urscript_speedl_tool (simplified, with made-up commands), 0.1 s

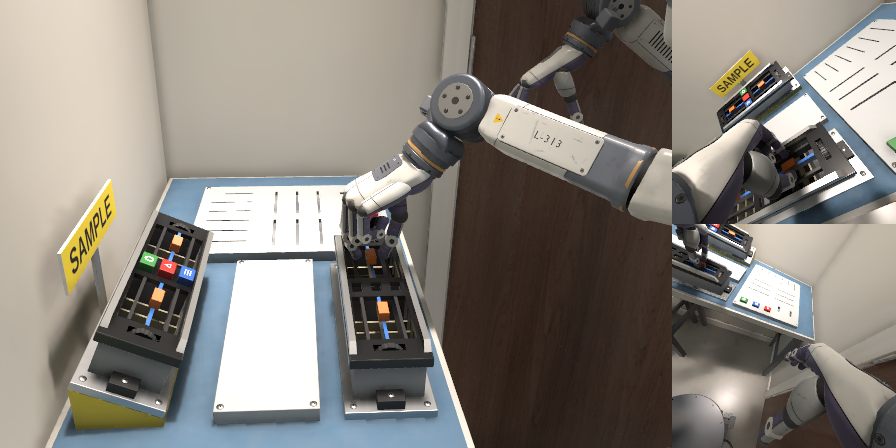R 360 333 1071, 9 98 -18, -97 13 20, 96, tips 15 -12 123, 21 106 124, 4 106 125, -13 107 122, -28 104 102. L 49 404 758, -2 100 0, 100 2 9, 10, tips 15 -29 124, 15 -65 126, 6 -43 74, -10 -40 66, -22 -39 60. Base. Camera 470, 0 44 90, 100 -1 0

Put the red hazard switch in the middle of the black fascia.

right: speedl(in_tool([0.000, 0.000, 0.000, 0.00, 0.00, 0.00]), a=5)
right: rq_move(0)
right: set_thumb([0.000, 0.000, 0.000])
right: set_index([0.000, 0.000, 0.000])
right: set_middle([0.000, 0.000, 0.000])
right: set_ring([0.000, 0.000, 0.000])
right: set_little([0.000, 0.000, 0.000])
left: speedl(in_tool([0.010, -0.001, -0.095, 0.00, 0.00, 0.00]), a=5)
left: rq_move(223)
left: set_thumb([0.000, 0.021, 0.005])
left: set_index([0.001, -0.027, 0.000])
left: set_middle([0.000, 0.000, 0.000])
left: set_ring([0.000, 0.000, 0.000])
left: set_little([0.000, 0.000, 0.000])
set_base([0.000, 0.000, 0.00])
